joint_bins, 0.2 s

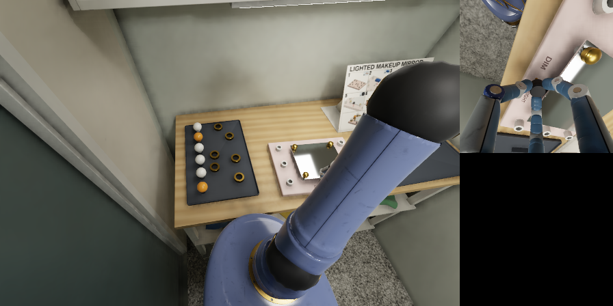R joints 43 19 -10 127 15 31 -61, 303 -285 60, 11 -1 -99, 99 -8 11, 20, tips 0 -15 146, 16 9 146, -17 10 146. Torso joints 531. Base. Camera 13 140 706, 59 -9 -80, -15 -99 0

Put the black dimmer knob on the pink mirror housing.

128 129 129 129 129 126 128 10 128 128 128 128 128 128 128 128 128 128 128 128 128
